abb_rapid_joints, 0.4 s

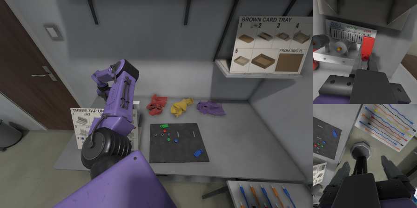R joints 168 33 40 112 -3 -99 76, 392 -161 492, 0 0 -100, 0 -100 0, 94. L joints 113 45 -70 72 81 -73 145, 181 769 190, 0 0 -100, -78 62 0, 20. Torso joints 825. Base. Head 53 45. Camera 99 65 783, 42 56 -71, 80 -60 0
T_ROB_R: MoveAbsJ [167.9,33.2,40.1,112.1,-3.2,-98.5,75.5], vmax, fine, tool0;
T_ROB_R: g_MoveTo 94.0;
T_ROB_L: MoveAbsJ [112.8,45.3,-69.6,72.0,80.6,-73.2,145.1], vmax, fine, tool0;
T_ROB_L: g_MoveTo 19.8;
Set_torso [824.7];
Set_base [0.0,0.0,0.0];
Set_head [53.2,45.3];

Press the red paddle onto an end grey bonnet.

T_ROB_L: MoveAbsJ [111.9,45.7,-68.2,71.6,80.3,-72.1,143.0], vmax, fine, tool0;
T_ROB_L: g_MoveTo 11.2;
Set_base [0.1,-0.1,0.0];
